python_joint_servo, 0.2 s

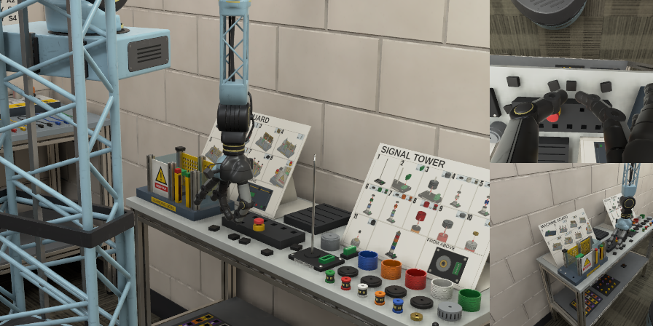R joints 4 76 1 104 -26 1 -46, 597 -31 72, -1 1 -100, 37 93 0, 13, tips 0 -19 175, 30 124 157, 0 17 178, -30 125 157. Torso joints 851. Camera -1179 -1018 802, 85 45 -28, 47 -88 0
arm.servo_j([0.071, 1.327, 0.010, 1.813, -0.459, 0.009, -0.804])
arm.gripper.move(0.013)
arm.move_thumb(0.000, -0.019, 0.175)
arm.move_index(0.030, 0.124, 0.157)
arm.move_middle(0.000, 0.017, 0.178)
arm.move_ring(-0.030, 0.125, 0.157)
torso.move(0.851)

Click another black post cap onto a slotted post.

arm.servo_j([0.070, 1.335, 0.010, 1.804, -0.458, 0.009, -0.803])
arm.move_thumb(0.000, -0.020, 0.176)
arm.move_middle(0.000, 0.016, 0.178)
